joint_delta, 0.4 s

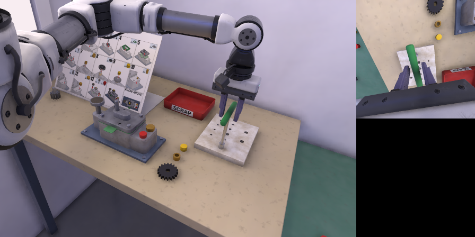R joints -25 96 90 102 84 89 101, 695 -227 147, 1 -1 -100, -3 100 -1, 31. Torso joints 674. Base. Camera 124 -336 517, 74 34 -58, 46 -88 7

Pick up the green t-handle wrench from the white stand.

R500482523503519484506494
